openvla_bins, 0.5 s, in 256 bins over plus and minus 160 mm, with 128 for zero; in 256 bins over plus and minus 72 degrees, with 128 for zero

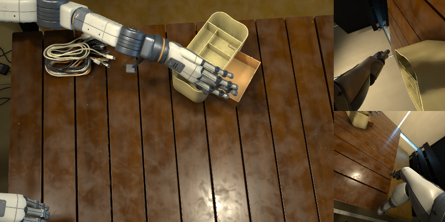R -332 220 1116, -2 33 95, 100 5 1, 96, tips 15 -12 123, 21 106 124, 4 106 125, -13 107 122, -28 104 102. L 117 -128 1232, 79 -32 53, -51 -82 26, 28, tips 56 -104 74, 27 -144 97, 5 -151 106, -18 -145 97, -40 -123 85. Camera 1266, 2 -32 -95

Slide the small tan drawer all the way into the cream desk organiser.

128 128 128 128 128 128 255 128 128 128 128 128 128 128 128 128 128 128 128 128 128 128 151 95 149 140 142 143 75 128 128 128 128 128 128 128 128 128 128 128 128 128 128 128
